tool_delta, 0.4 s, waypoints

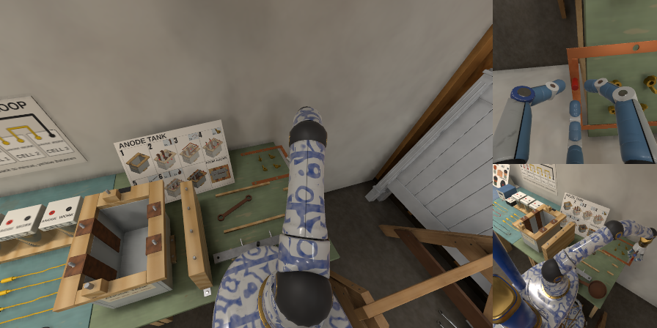R 238 717 680, 0 100 0, -95 0 32, 32, tips 0 -24 147, 21 12 147, -20 12 147. Base. Camera 773, 0 74 67, 100 0 0

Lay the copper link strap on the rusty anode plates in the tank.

R498502532500500500501t500500500i500500500m500500500 B500500500
